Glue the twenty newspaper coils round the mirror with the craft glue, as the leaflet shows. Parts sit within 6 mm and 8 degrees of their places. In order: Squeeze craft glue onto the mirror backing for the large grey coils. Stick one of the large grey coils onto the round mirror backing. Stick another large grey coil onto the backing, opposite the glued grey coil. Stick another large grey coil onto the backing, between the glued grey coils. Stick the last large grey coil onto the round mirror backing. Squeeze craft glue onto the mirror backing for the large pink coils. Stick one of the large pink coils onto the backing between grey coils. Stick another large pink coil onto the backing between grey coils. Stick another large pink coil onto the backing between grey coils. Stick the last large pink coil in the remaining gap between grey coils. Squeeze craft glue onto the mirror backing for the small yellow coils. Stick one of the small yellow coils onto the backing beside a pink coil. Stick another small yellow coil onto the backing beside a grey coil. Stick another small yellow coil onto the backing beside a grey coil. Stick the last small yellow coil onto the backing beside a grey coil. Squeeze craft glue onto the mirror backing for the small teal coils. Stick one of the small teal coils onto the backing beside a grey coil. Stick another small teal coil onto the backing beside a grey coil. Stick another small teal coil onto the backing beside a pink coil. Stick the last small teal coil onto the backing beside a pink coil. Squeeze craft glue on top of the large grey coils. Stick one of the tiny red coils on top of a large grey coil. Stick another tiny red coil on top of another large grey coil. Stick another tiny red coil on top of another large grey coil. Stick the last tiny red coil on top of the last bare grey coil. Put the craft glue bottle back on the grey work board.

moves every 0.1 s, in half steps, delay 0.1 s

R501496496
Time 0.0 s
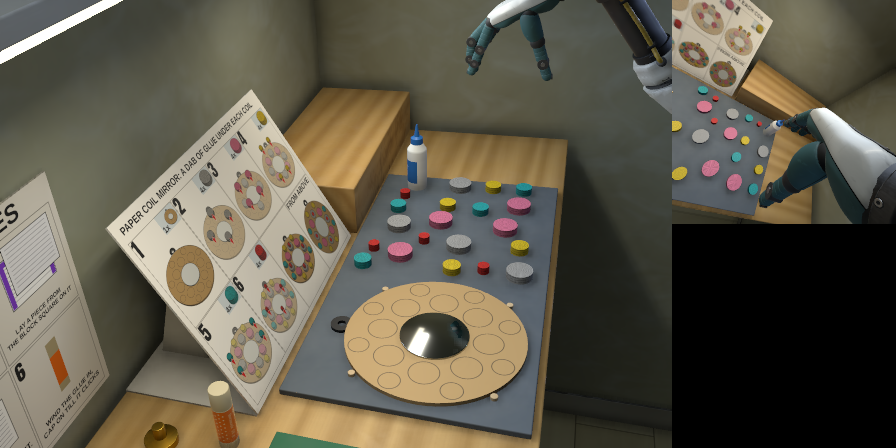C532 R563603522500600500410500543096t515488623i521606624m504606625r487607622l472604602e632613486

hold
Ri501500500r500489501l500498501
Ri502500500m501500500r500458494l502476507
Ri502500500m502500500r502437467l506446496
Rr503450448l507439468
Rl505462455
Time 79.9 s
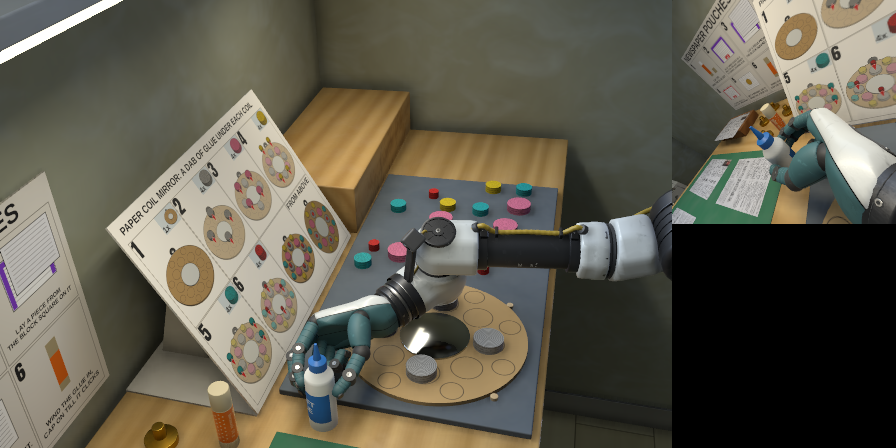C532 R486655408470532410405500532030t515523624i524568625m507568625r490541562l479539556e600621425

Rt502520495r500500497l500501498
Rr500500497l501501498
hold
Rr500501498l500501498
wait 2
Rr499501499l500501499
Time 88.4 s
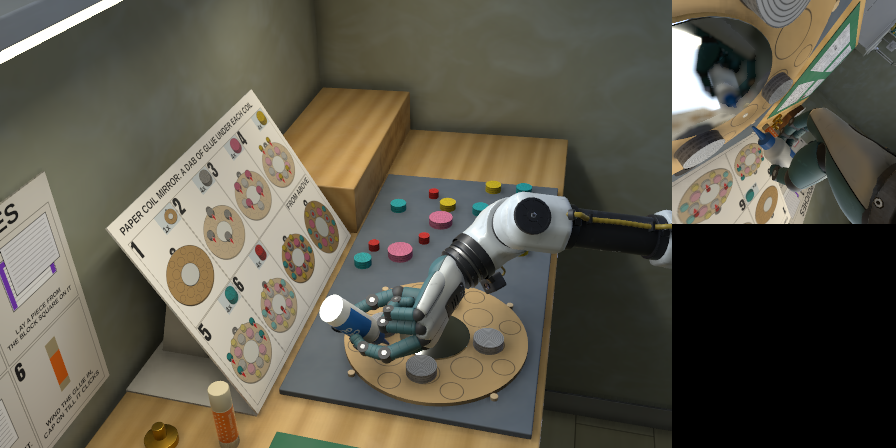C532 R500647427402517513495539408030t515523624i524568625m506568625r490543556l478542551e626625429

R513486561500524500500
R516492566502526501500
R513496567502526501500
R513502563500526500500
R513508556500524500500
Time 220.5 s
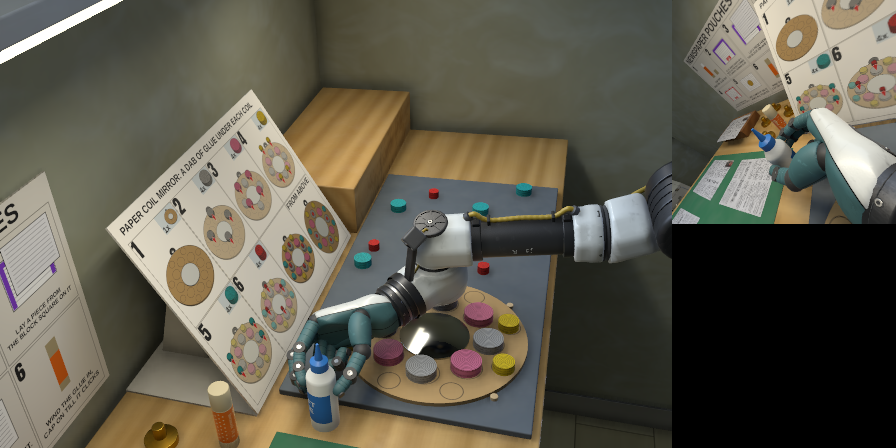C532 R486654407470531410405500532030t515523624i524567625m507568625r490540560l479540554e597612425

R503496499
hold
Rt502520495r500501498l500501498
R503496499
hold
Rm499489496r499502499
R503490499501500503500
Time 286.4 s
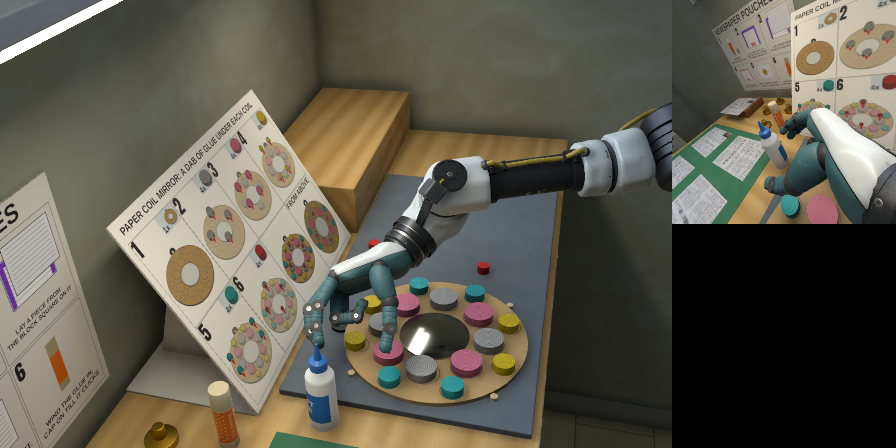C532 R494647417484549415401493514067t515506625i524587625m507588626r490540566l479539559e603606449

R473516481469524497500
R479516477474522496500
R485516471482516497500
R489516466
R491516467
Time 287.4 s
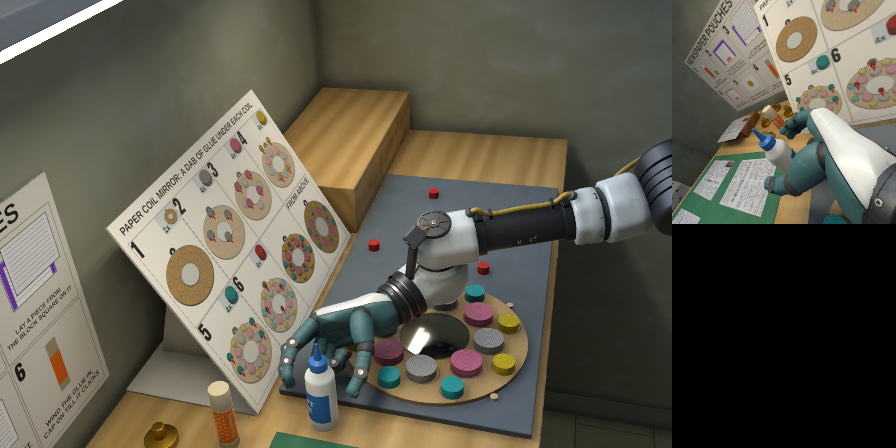C532 R486654408469531410405500532067t515506625i524587625m507588626r490540566l479539559e599611437

Rt500504500i500495500m500495500
hold
Ri500495500m500495500
Rt500503500i500495500m500495500
Rt500503500i500495500m500495500
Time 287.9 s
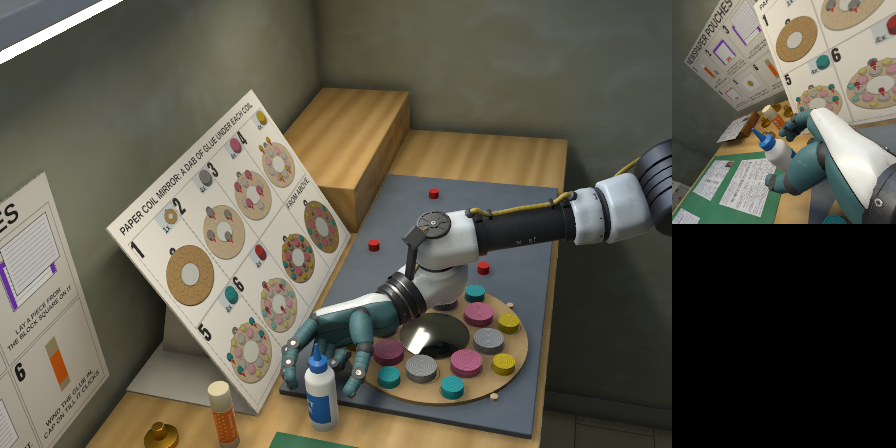C532 R486654408469531410405500532057t515510625i524581625m507582626r490540566l479539559e599611437

Rt500503500i500495500m500494500
Rt500504500i500495500m500494500
Rt500504500i500495500m500494500
Rt500504500i500495500m500494500
Rt500505500i500495500m500494500
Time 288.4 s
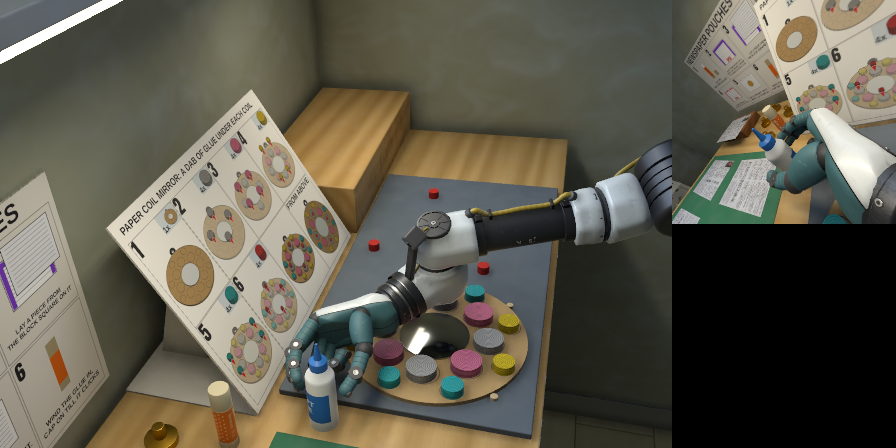C532 R486654408469531410405500532043t515515625i524573625m507573626r490540566l479539559e599611437

Rt500505500i500495500m500494500
Rt500505500i500495500m500494500
Rt499505500i500495500m500494500
Rt500501500i500495500m500499499
Ri500494500
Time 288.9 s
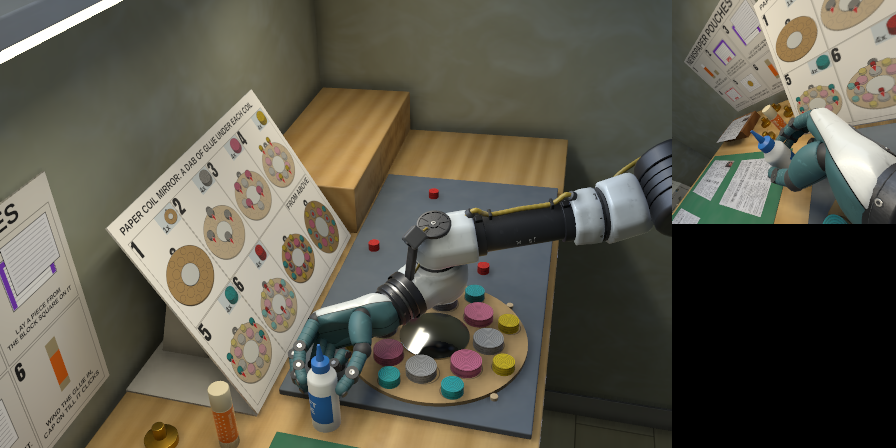C532 R486654408469531410405500532033t515519625i524566626m507567626r490540566l479539559e599611437

Rt500510498i500497499m499494498
Rt501519496i499495498m499490497r500500497l501501498
Rt502525494i498492497m499488496
Ri498491497r500500497l501501497
Ri499490497r500500497
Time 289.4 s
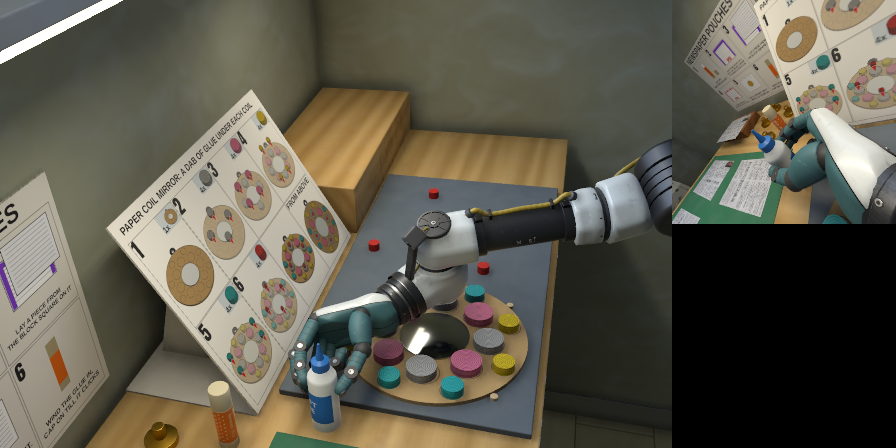C532 R486654408469531410405500532030t515521625i523566625m506566626r490540562l479540556e599611437

Rl500500498
R501494498t501522494r500500497l500500498
R503484499
R504474500502500501500r500501497l500501498
R504470500511496506500
R504474500520492510500r500501498l500501498
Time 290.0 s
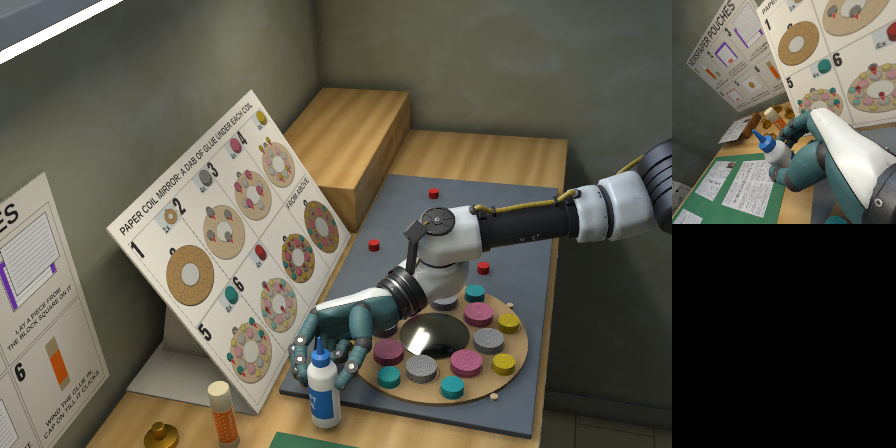C532 R487651408470533410405499532030t515521624i524565625m506566626r490541558l479541553e601611438

R504476500528488515500
R505478498534486517500
R508480497536486518500r500501499l500501499
R508480497535486520500
R510482497535486520500
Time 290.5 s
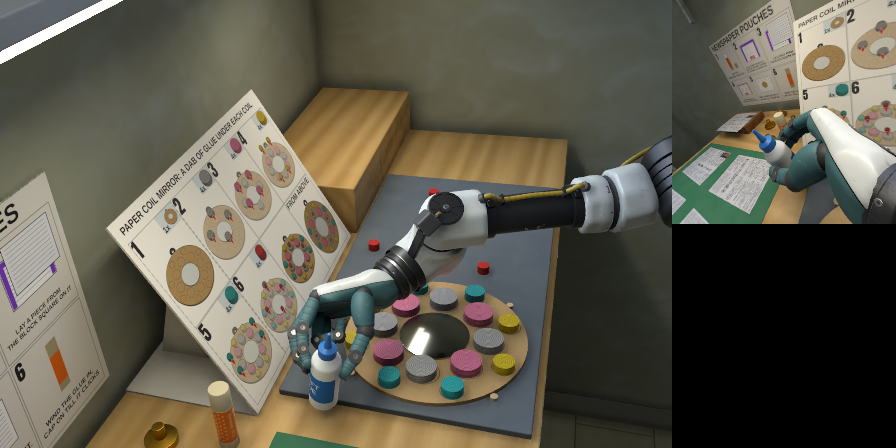C532 R488647408473552419404478518030t515521624i524565625m506566626r490542557l478542551e603611440

R507480498535486520500m500488495r500501499
R510482497534486517500
R510482497534484517500
R511484498535484520500
R510484497535484520500
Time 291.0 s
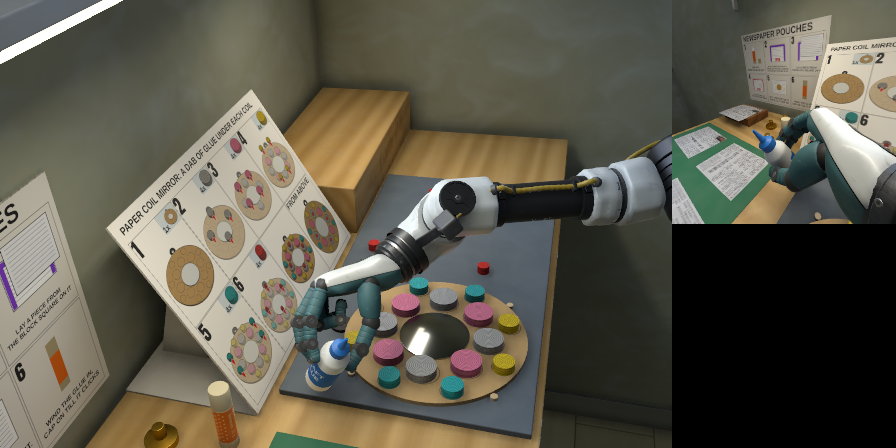C532 R490644409473570434408461497030t515521624i524565625m507566625r490543556l478542551e605610442

R511484498535486520500
R511484498533486519500
R514486497533484519500
R514488497533484519500
R513486499535484520500
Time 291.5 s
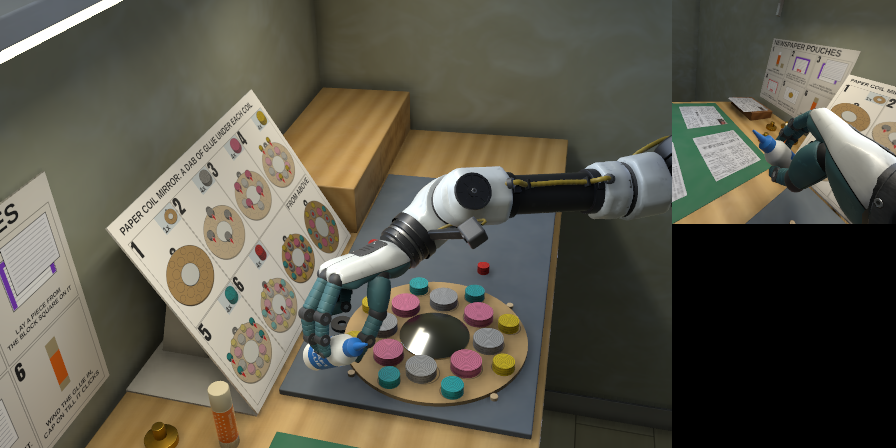C532 R493642409468582452417451473030t515521624i524565625m507566625r490543556l478542551e607610443

R513486499535484520500
R515488499533484519500
R515490499533484519500
R515490499535484520500
R516490498533484521500
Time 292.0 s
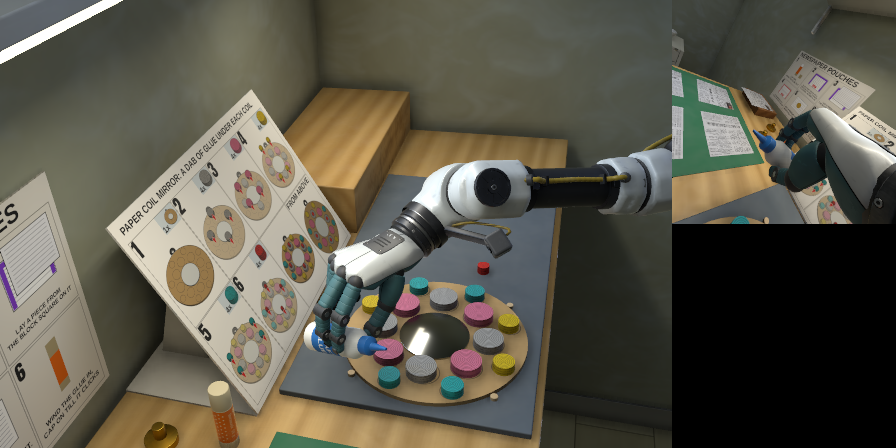C532 R495640410460586470430450450030t515521624i524565625m507566625r490543556l478542551e610610444

R516492498533484519500
R515494499533484519500
R515494499535484520500
R517496500533484519500
R518496498533482521500
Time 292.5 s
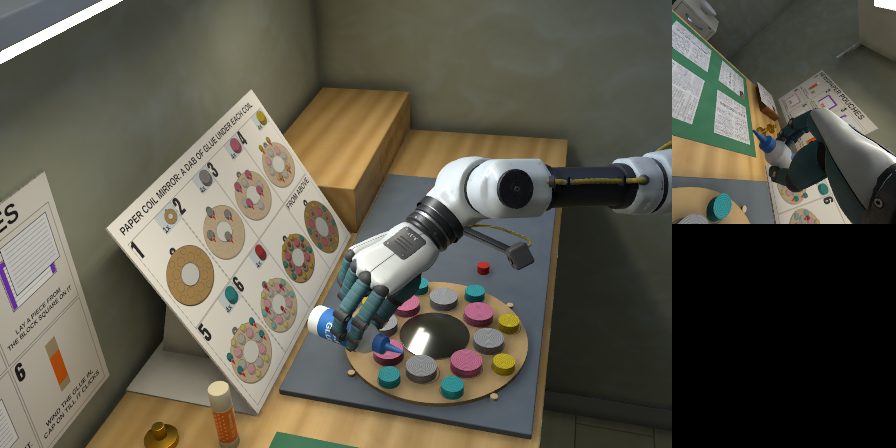C532 R499639411448585488446457428029t515521624i524565625m507566625r490543556l478542551e614610444

R518498498533482519500
R517498500535484520500
R516498502533484519500
R516500502533484521500
R515502501533484521500
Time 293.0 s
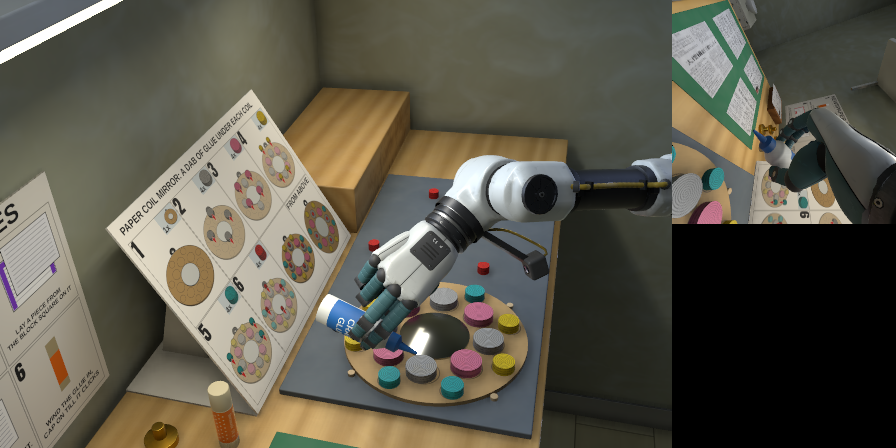C532 R502639413435576503463472411029t515521624i524565625m507566625r490543556l478542551e619611443

R515504499535484520500
R516504502535484520500
R516504502535482520500
R516504502533484519500
R516506502533484519500
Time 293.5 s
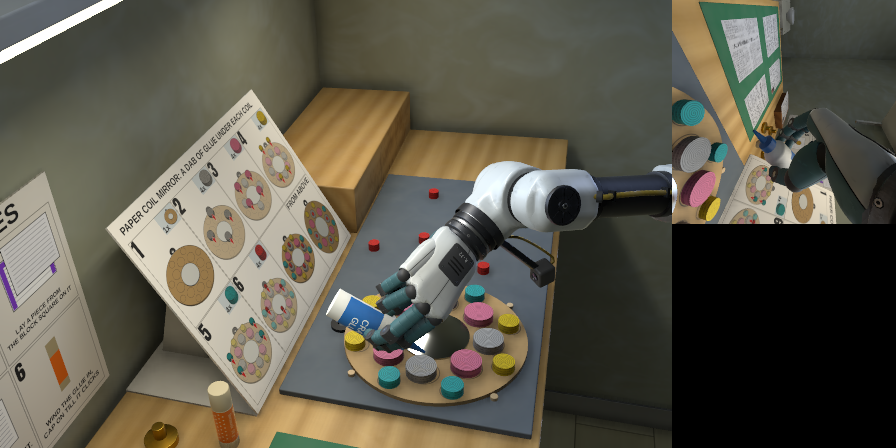C532 R506640414421559513481497402029t515521624i524565625m507566625r490543556l478542551e626611441

R515510501533484519500
R513510501533484519500
R511512500533484519500
R510512502536484518500
R508512501536484518500
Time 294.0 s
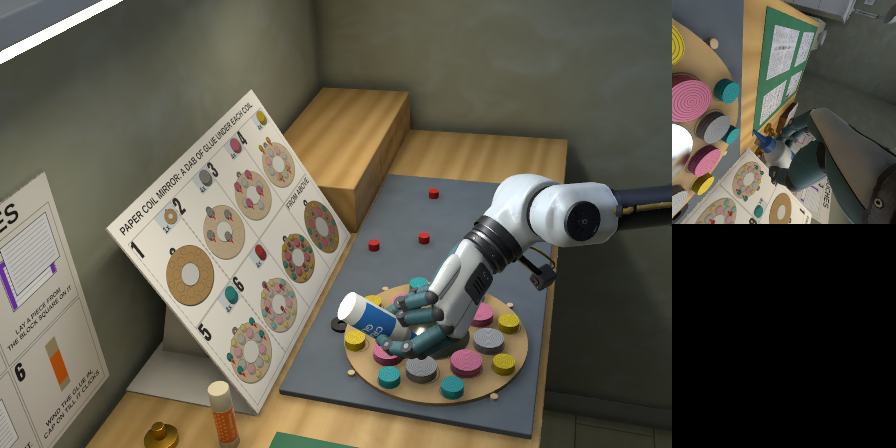C532 R509642415410541516493523403029t515521624i524565625m507566625r490543556l478542551e631612438

R508512501532484517500
R506514500528486515500
R504518500517492511500
R503520499
R503512499502500501500t502522495i498490497m499487495
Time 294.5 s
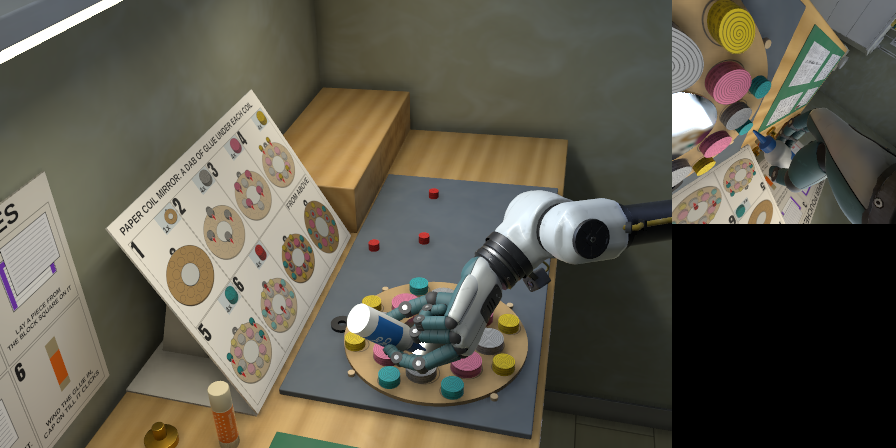C532 R510646415405529515498540409029t515521624i524565625m507566625r490543556l478542551e634613435

R501504498
hold
hold
hold
R499506497502498501500
R497514497503498503500
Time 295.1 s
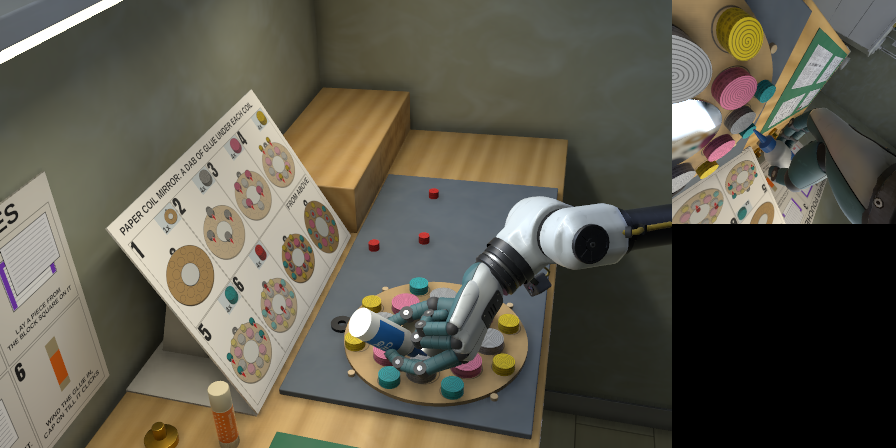C532 R510647415405529515498541409029t516521625i523565625m506566625r490543556l478542551e634613434

R498518495503498503500
R498512495503498503500
R500506496
R499500497
hold
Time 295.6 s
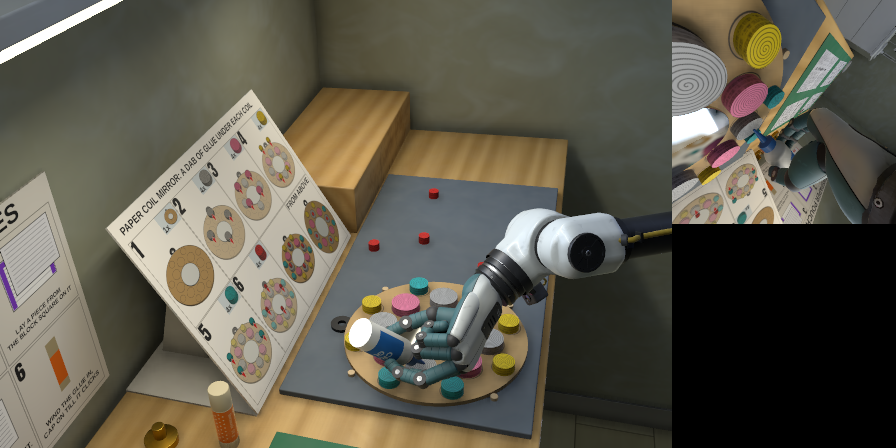C532 R510651415405526514498543410029t516521625i523565625m506566625r490543556l478542551e634614433

hold
R498498499
R498500499
hold
hold
Rt500522495
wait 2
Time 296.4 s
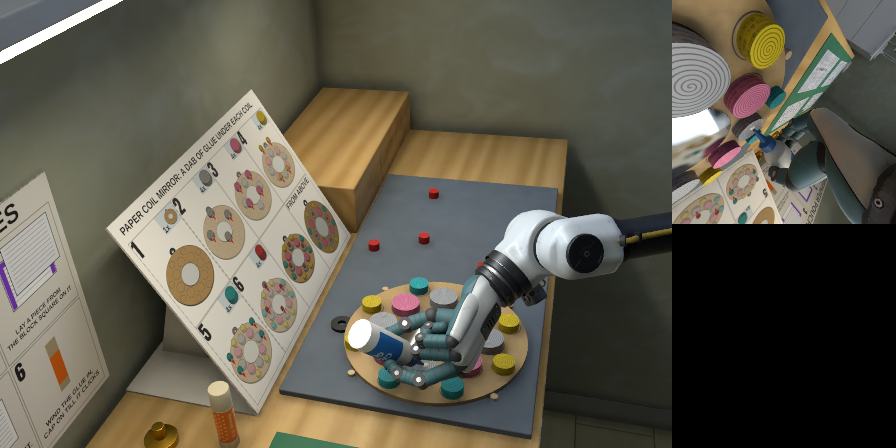C532 R510651415405526514499543410029t516521625i523565625m506566625r490543556l478542551e633614433

R498488499
R500478500
R511472506500504500500
R525476512500512500500
R543482523502520501500
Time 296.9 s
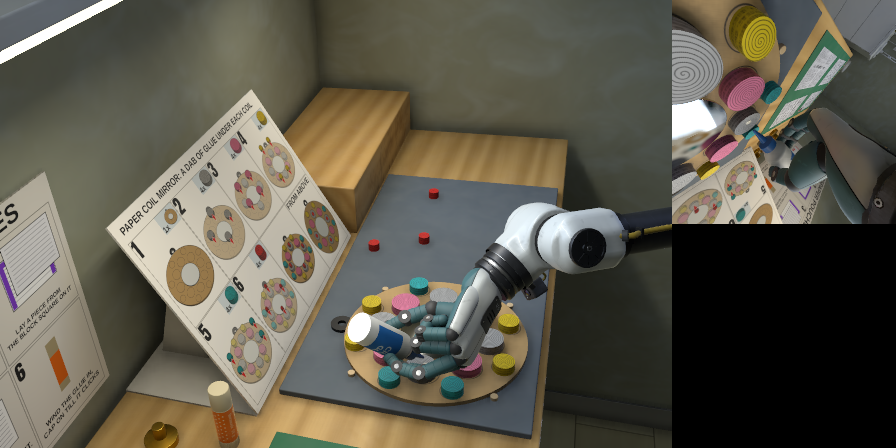C532 R510648416405526515498543410029t515521625i523565625m506566625r490543556l478542551e634613434

R553488531501526503500
R559492535499528502500
R561498536500530500500
R557502535500530500500
R549506529502526501500
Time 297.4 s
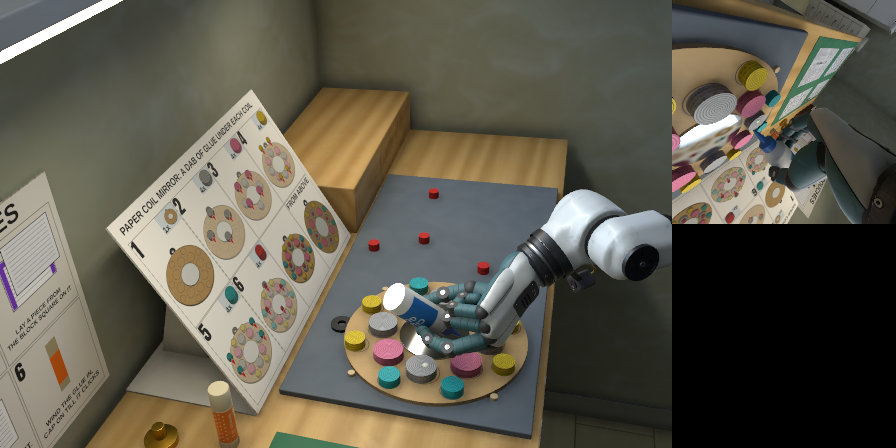C532 R523646424409526533480543412029t515521625i523565625m506566625r490543556l478542551e648609434

R537512521502518501500
R525518514502510501500
R512520507
R504518501500502500500
hold
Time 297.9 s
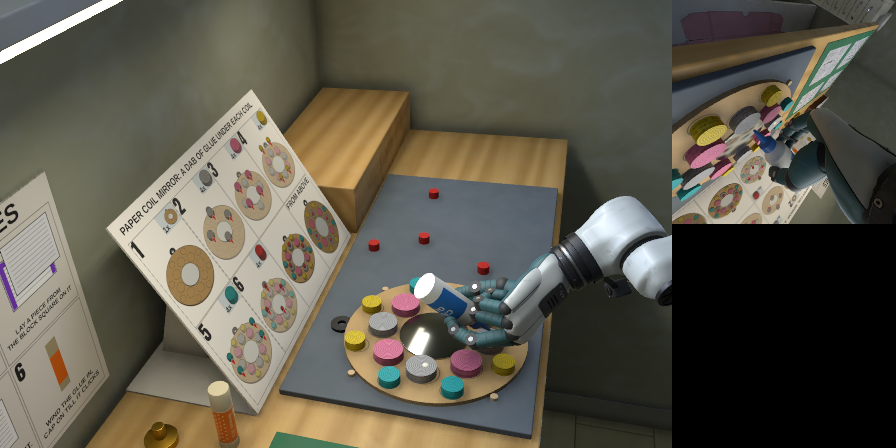C532 R532649430415526545468543415029t515521625i523565625m506566625r490543556l478542551e656607431

hold
hold
hold
R499488497
R497478501
R492476510500506500500
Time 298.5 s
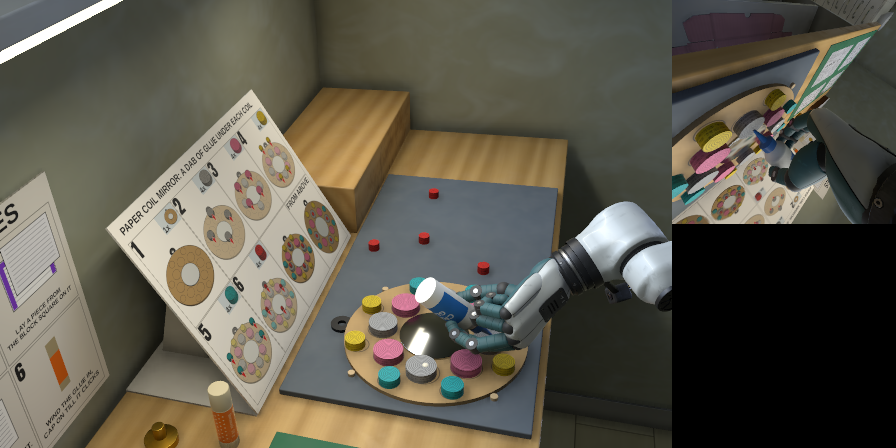C532 R532650430415526546468543416029t515521625i523565625m506566625r490543556l478542551e656607431

R485480522500512500500
R479486533500518500500
R475490542502524501500
R473494549502528501500
R471496553500532500500
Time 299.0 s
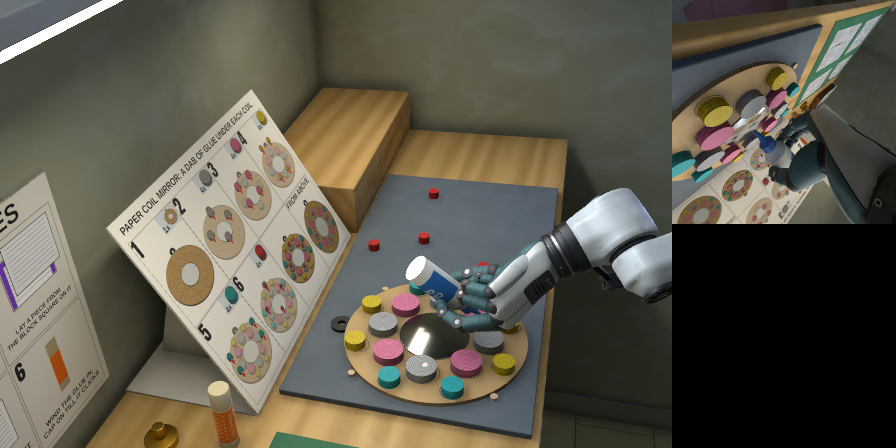C532 R528646438422526557457543421029t515521625i523565625m506566625r490543556l478542551e651607436

R468496556500534500500
R467498558500536500500
R468500556500532500500
R472504551500528500500
R479510539502518501500t500522495i499491498m499486494
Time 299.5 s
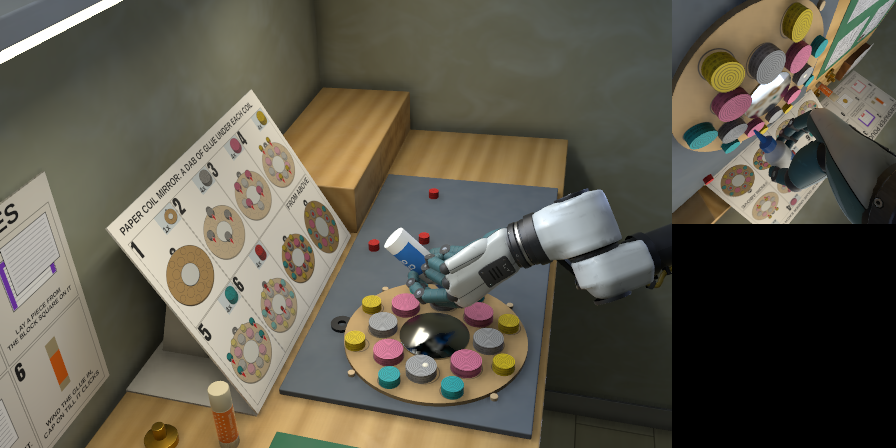C532 R522647454440526575437543435029t515521625i523565625m506566625r490543556l478542551e641610439

R486514525502510501500
R494518511
R497514501
R499510497
hold
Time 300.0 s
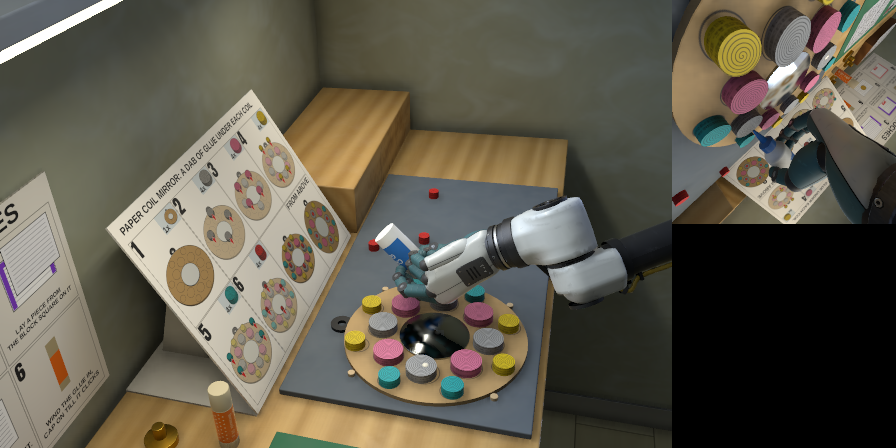C532 R520650459445526579433543439029t515521625i523565626m506565625r490543556l478542551e638611439

hold
hold
R498496499500502504500
R498496499500502506500
R498498499500500506500
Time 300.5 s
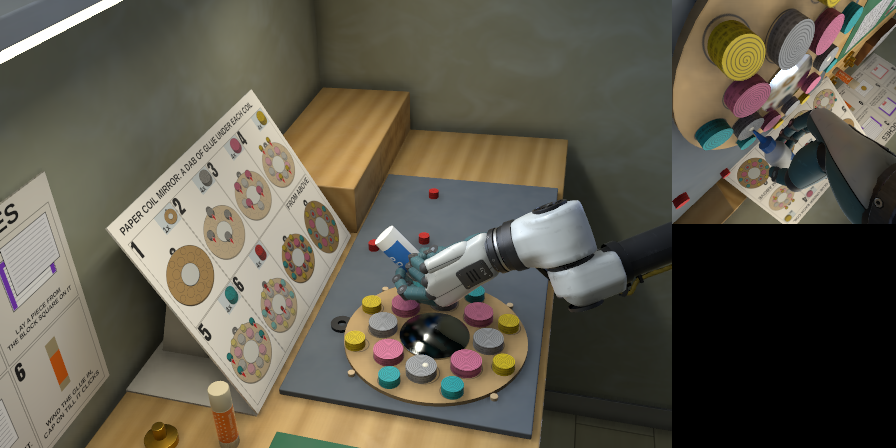C532 R519651459445525580432542440029t515521625i523565626m506565625r490543556l478542551e638611438

hold
hold
hold
hold
R500488496
R500478494
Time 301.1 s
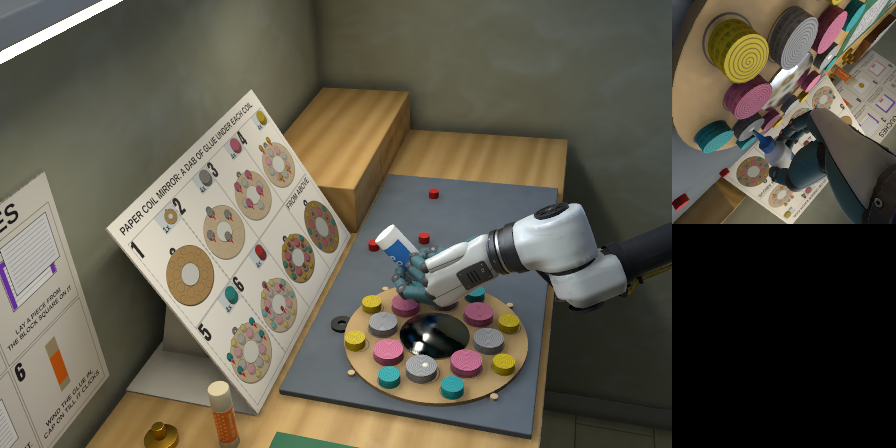C532 R519651459444524580431540440029t515521625i523565626m506565625r490543556l478542551e638610439

R506474483500494500500
R511478470500488500500
R519484456500482500500
R525488445500476500500
R531492437502472501500
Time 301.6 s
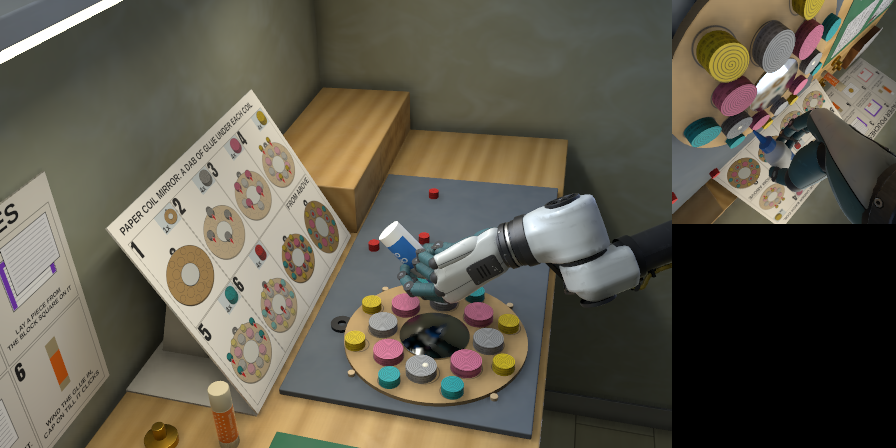C532 R522647453437524574437540434029t515521625i523565626m506565625r490543556l478542551e644609439

R532496433502470501500
R529498436500470500500
R524500443500472500500
R521502450500476500500
R519506456500480500500
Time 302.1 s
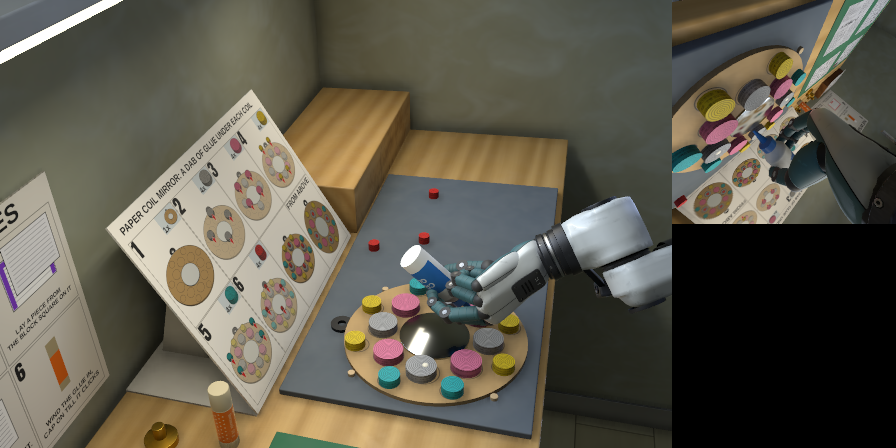C532 R529646437422523557454540421029t515521625i523565626m506565625r490543556l478542551e654607432

R514512464500486500500
R508516473500492500500
R504518484501496498500
R500516494
R499510497
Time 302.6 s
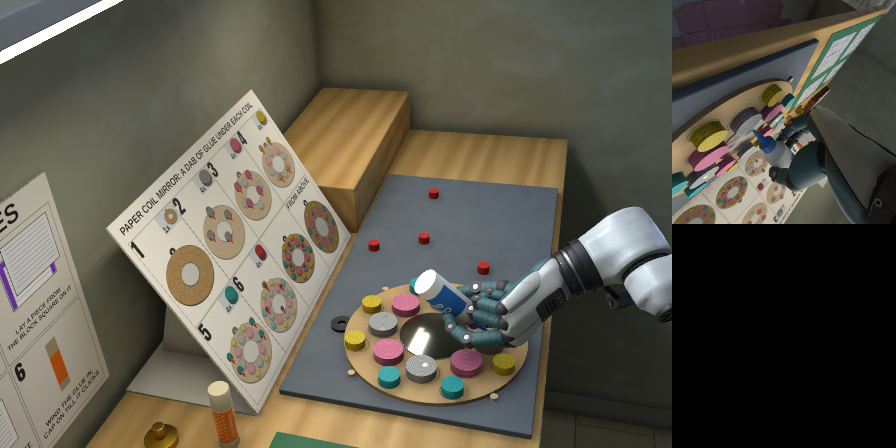C532 R531650431417523551461540417029t515521625i523565626m506565625r490543556l478542551e656608427

hold
hold
hold
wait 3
R496498499
hold
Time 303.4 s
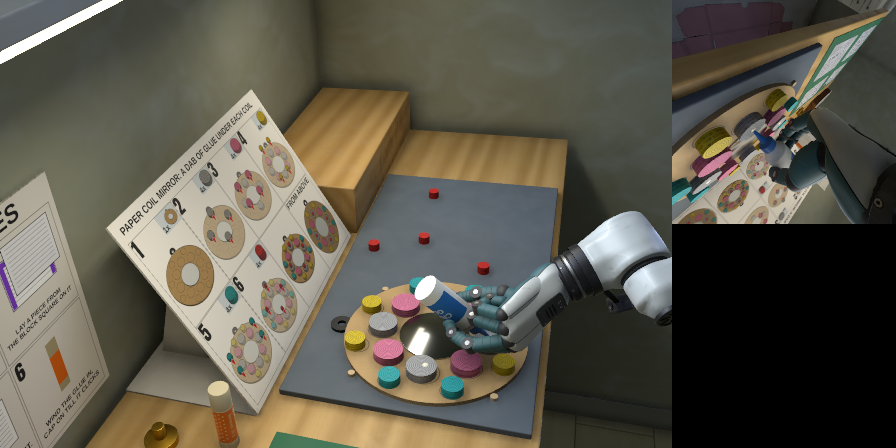C532 R532651431417524550461540417029t515521625i523565626m506565625r490543556l478542551e656608427

R497498497
hold
hold
hold
R497488497
R494478498
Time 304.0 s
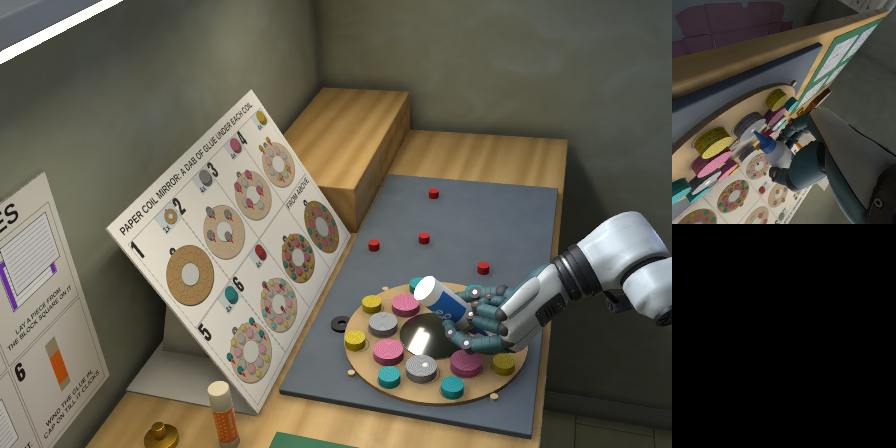C532 R531651431417524550461540417029t515521625i523565626m506565625r490543556l478542551e656608427

R481474504500498500500
R464478510499498502500
R445484515499496502500
R433490517499496502500
R426492519501496503500
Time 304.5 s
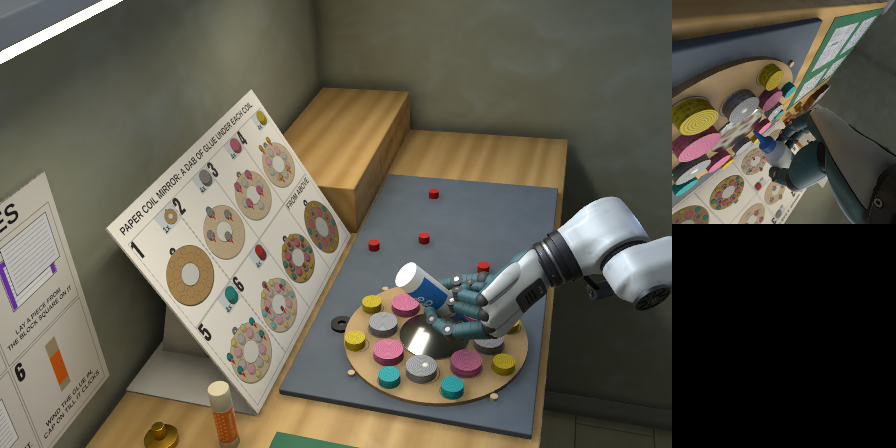C532 R522647434415523548463539416029t515521625i523565626m506565625r490543556l478542551e648610433

R424496520501496503500
R424498520501496503500
R426498519499496502500
R431500519499496502500
R438502517499496502500
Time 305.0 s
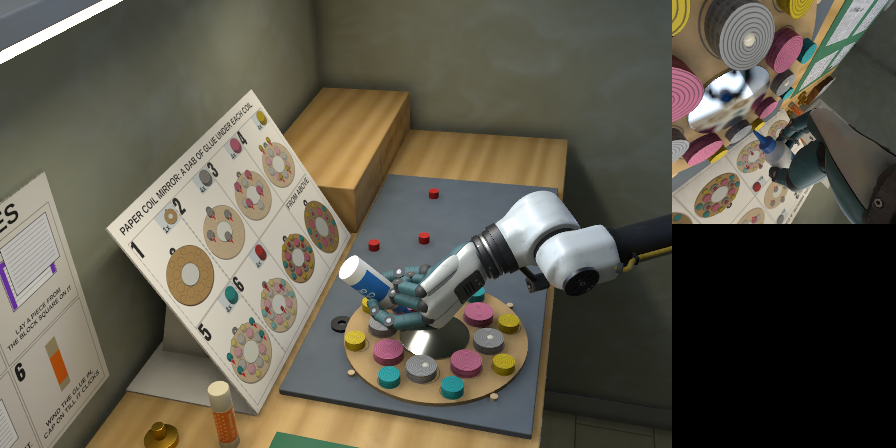C532 R504647439413521545465539415029t515521625i523565626m506565625r490543556l478542551e631613437

R452510514
R467514509
R481518504
R494516500
hold
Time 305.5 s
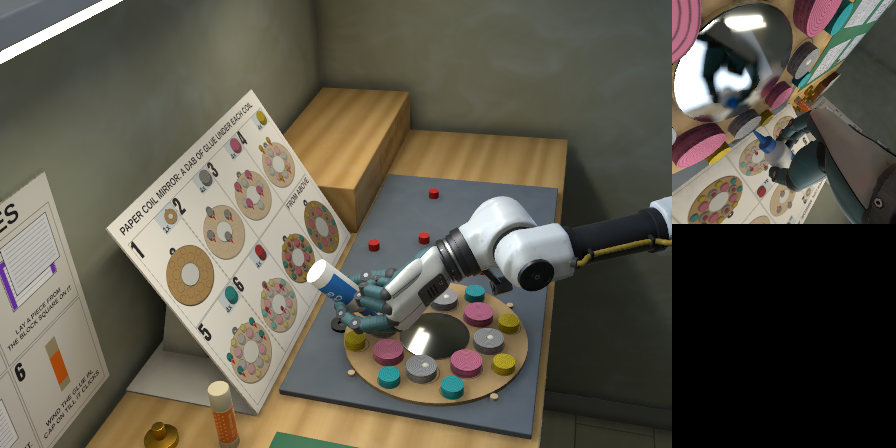C532 R496650441413521545465538414029t515521625i523565626m506565625r490543556l478542551e624614436

R501502498
hold
hold
hold
hold
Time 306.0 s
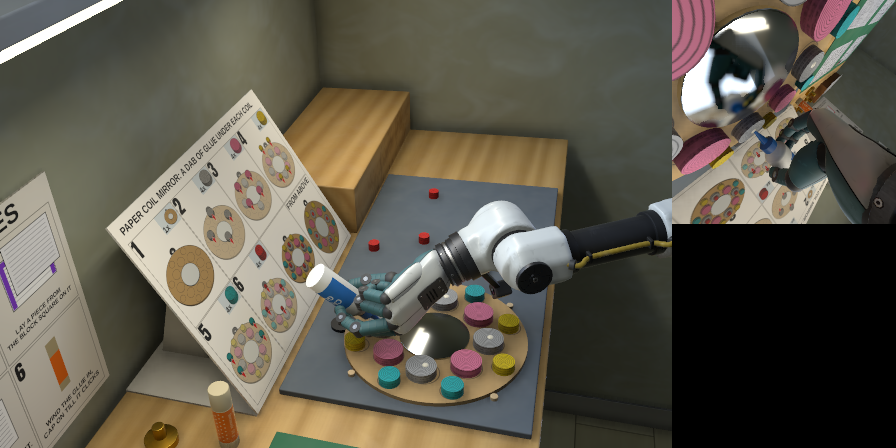C532 R496651441413521544466538414029t514521625i523565625m506565625r490543556l478542551e623614436

hold
R503496499
hold
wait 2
R500486496
R500474494
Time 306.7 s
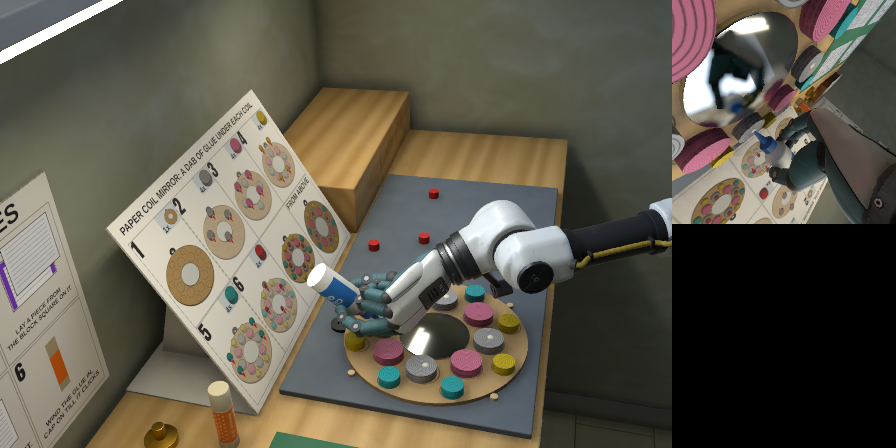C532 R497651441413521544466538414029t514521625i523565625m506565625r490543556l478542551e624614436

R498468493492502499500
R497470490482506497500
R496474488472510494500
R495476485465512491500
R495478485463514490500
